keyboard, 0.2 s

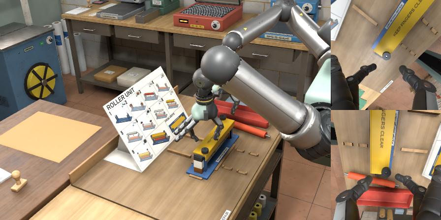R 201 814 1426, 0 100 0, -93 1 36, 52, tips 0 -40 145, 23 103 129, 0 29 147, -23 103 129. L 101 784 1182, 0 100 0, 100 0 2, 52, tips 0 41 145, 23 -103 129, 0 -29 147, -23 -103 129. Base. Camera 1825, -3 49 87, 100 5 0

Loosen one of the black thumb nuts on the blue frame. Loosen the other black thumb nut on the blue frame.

R> x10 thumb 0 5 0 L> d1 f14 w5 e1 x11 thumb 0 -3 0
